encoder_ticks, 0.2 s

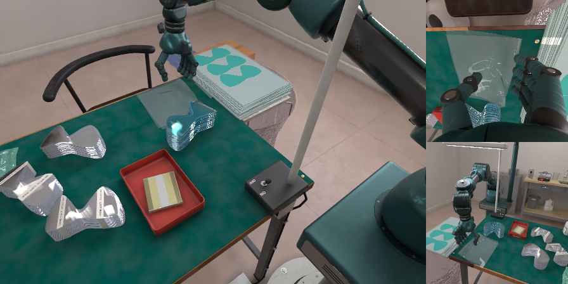R joints -6 61 52 -17 65 112, 772 140 73, 0 12 -99, 0 -99 -12, 55, tips 0 -38 144, 35 36 147, 12 36 146, -12 36 147, -35 36 146. Camera 52 489 559, 57 -40 -72, -58 -82 -1
1974,2745,2636,1858,2793,3322,55,0,-38,144,35,36,147,12,36,146,-12,36,147,-35,36,146

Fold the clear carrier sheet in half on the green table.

1969,2754,2632,1865,2783,3348,56,0,-38,145,35,37,147,12,36,146,-12,36,147,-35,36,146
